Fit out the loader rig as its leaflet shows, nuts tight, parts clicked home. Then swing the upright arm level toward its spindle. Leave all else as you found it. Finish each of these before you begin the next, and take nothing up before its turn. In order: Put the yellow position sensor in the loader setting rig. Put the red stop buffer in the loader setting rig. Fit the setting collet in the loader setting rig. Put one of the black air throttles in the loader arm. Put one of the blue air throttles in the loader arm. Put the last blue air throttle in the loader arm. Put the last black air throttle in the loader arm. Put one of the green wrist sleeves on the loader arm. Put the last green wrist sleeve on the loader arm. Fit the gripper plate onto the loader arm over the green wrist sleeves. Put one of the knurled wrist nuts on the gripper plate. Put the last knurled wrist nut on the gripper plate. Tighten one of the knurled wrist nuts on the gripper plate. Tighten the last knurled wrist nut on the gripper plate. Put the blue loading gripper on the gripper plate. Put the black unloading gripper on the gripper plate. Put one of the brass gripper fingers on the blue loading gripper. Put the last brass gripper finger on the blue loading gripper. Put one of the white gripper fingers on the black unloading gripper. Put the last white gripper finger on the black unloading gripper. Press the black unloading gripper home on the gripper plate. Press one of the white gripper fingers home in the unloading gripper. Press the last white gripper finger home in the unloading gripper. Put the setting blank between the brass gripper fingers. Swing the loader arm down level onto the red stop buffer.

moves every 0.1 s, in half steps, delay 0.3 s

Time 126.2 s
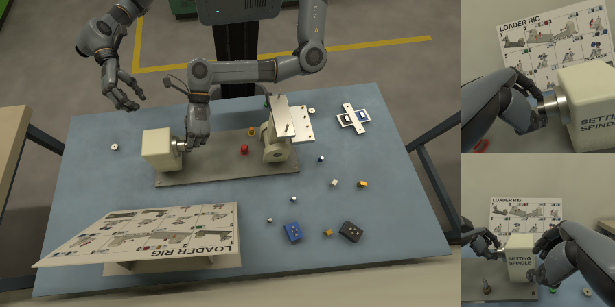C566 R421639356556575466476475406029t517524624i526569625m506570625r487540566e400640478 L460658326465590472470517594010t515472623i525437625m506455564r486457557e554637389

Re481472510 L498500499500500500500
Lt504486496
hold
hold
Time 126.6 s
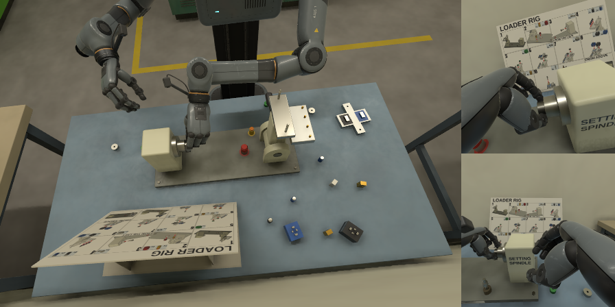C566 R421639356556575466476475406029t517524624i526569625m506570625r487540566e398638479 L460658326465590472470517594009t515472623i525437624m506455563r486457557e554637389

L500500500500500500500
hold
hold
hold
L500500500
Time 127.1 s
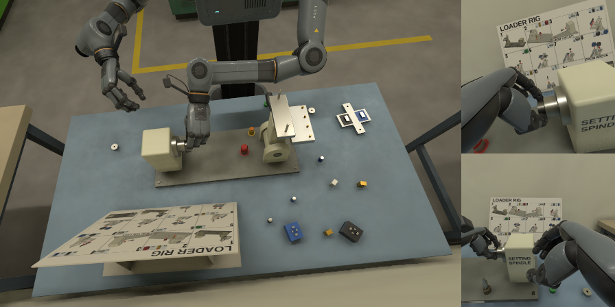C566 R420640356556575466476475406029t517524624i526569625m506570625r487540566e398637479 L460658326466590472470517594009t515472623i525437624m506455563r486457557e554637389

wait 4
Lt502492498i499508498
Lt500499500i500501500
Lt500501500i500499500
Lt500501500i500499500
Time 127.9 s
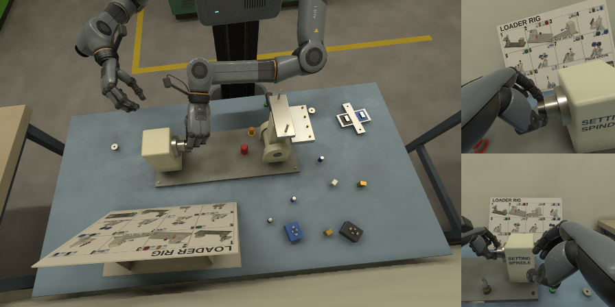C566 R420640356556575466476475406029t517524624i526569625m506570625r487540566e398637479 L460658326466590472470517594009t515472623i525437624m506455563r486457557e554637389

Lt500502500i500498500
Lt500502500i500497500
Lt501506500i501493500m500501504r500501503
Lt502505500m500501507r500501505
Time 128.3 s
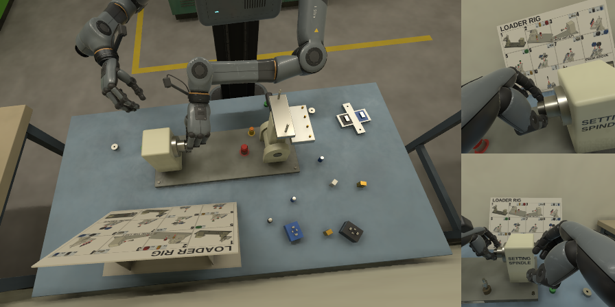C566 R420640356556575466476475406029t517524624i526569625m506570625r487540566e398637479 L460658326466590472470517594013t515474623i525435625m506455563r486457557e554637389

Lt501503500m500502507r500501505
Lt501500500i500499500m500500506r500501505
Lm500500505r500501504
Lr500501504
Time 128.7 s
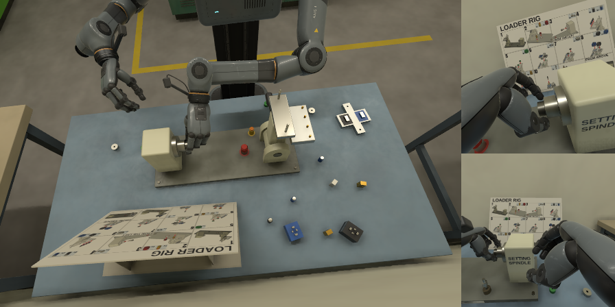C566 R420640356556575466476475406029t517524624i526569625m506570625r487540566e398637479 L460658326466590472470517594020t516479623i526428625m506457570r487458561e554637389

hold
hold
L501496503
L503492506500502500500
L513488510500504500500
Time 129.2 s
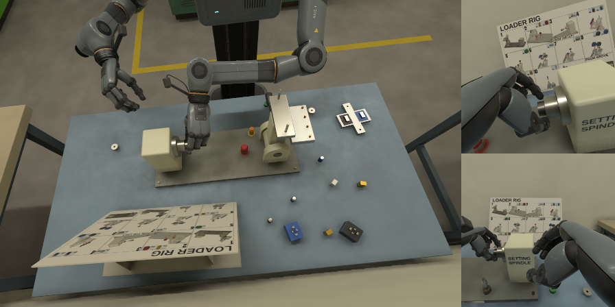C566 R420640356556575466476475406029t517524624i526569625m506570625r487540566e398637479 L460658326466590472470517594020t516479623i526428625m506457574r487459566e554637389

L523486513501504498500
L523486520503510495500
L517490526505518491500
L513496530506526490500
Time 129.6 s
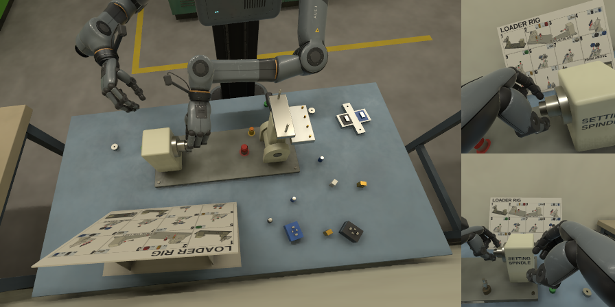C566 R420640356556575466476475406029t517524624i526569625m506570625r487540566e398637479 L461656328465590473472518594020t517479623i526428625m506457574r487459566e557638389

L509498533507530488500
L508498535508530486500e529484494
L506500534508530486500
L505500535508532486500
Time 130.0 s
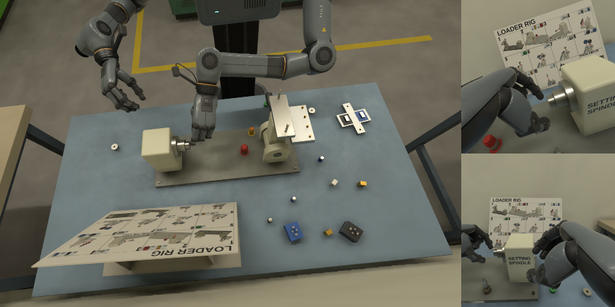C566 R420640356556575466476475406029t517524624i526569625m506570625r487540566e398637479 L465654333467592479484516597020t517479623i526428625m506457575r487459566e562637389

L505498535508532486500
L506498534508530486500
L508500535508530486500
L506502538508530486500
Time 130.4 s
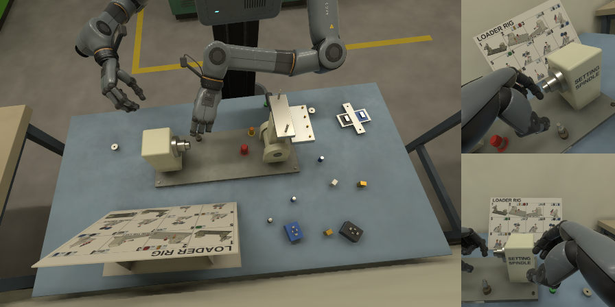C566 R420640356556575466476475406029t517524624i526569625m506570625r487540566e398637479 L467654342475596493512510599020t517479623i526428625m506457575r487459566e569633388

L504506541505530487500
L499520550502528489500e513492498
L495536560497526489500
L495550569494526490500
